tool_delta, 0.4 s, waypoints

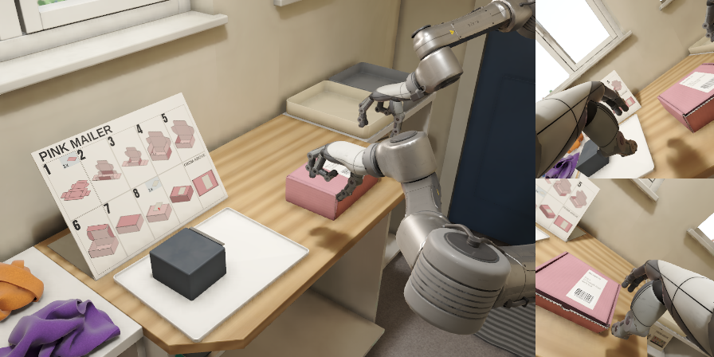R 288 613 1251, -10 99 8, -75 -13 65, 71, tips 11 7 134, 25 95 135, 7 95 135, -11 43 71. L 132 604 969, -30 91 28, 68 41 -62, 59, tips 12 -13 134, 25 -88 135, 6 -89 135, -11 -43 72. Base. Camera 1591, 0 52 85, 100 0 0

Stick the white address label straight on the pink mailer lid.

R434475476488500495499t500500500i500500500m500500500r500500500 L500500501500499499499t500501500i500500500m500500500r500500500 B500500500
